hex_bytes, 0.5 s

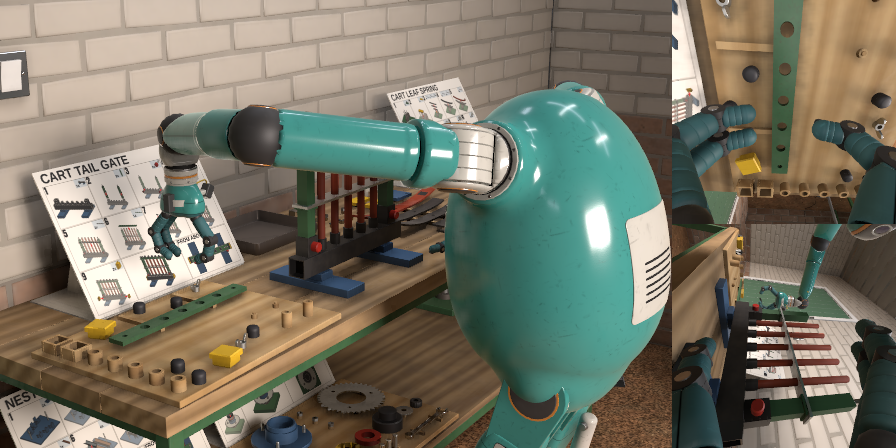R 232 561 1999, -75 -21 -62, 28 -96 -2, 126, tips 0 -75 146, 12 74 147, -12 74 147. L -277 553 1685, 0 100 0, 83 0 -56, 47, tips 0 33 130, 12 -31 131, -12 -31 131. Base. Camera 1523, 0 28 96, 100 1 0

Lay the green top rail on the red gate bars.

8008008008008008000008008008008008008008008008007667EFA8C800800800A0A800800800800800800800800800800800800
